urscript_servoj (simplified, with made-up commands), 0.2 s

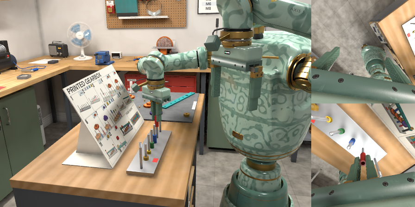R joints 91 33 -75 108 132 -128 105, 459 -124 101, 0 0 -100, 25 -97 0, 14. L joints 136 50 -102 90 164 -135 91, 486 305 295, 0 0 -100, 0 -100 0, 110. Torso joints 286. Base. Camera 932 771 490, -44 -84 -31, -88 47 -3
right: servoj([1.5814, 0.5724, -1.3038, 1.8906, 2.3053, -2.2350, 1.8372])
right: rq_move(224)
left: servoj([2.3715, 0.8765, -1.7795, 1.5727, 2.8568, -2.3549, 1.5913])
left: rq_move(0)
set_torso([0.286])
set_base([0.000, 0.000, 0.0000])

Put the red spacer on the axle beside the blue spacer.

right: servoj([1.5117, 0.5760, -1.3009, 1.8963, 2.2157, -2.2048, 1.8064])
right: rq_move(255)
left: servoj([2.3713, 0.8753, -1.7795, 1.5710, 2.8570, -2.3552, 1.5909])
